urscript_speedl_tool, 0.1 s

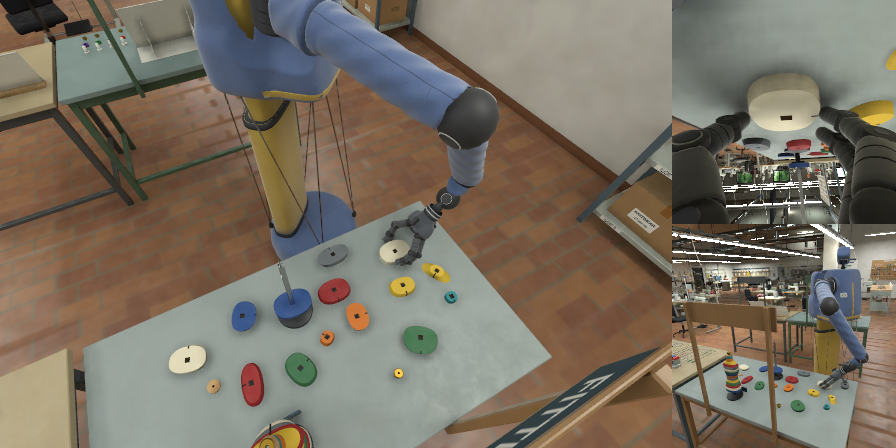R 203 1048 618, -61 73 -31, 36 -10 -93, 90, tips 0 -57 177, 15 55 178, -15 56 178. Base. Camera 1076, -1 82 57, 100 1 0

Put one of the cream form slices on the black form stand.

speedl(in_tool([0.000, 0.000, 0.000, 0.00, 0.00, 0.00]), a=5)
rq_move(136)
set_thumb([0.000, 0.000, 0.000])
set_index([0.000, -0.045, 0.000])
set_middle([0.000, -0.045, 0.000])
set_base([0.000, 0.000, 0.00])
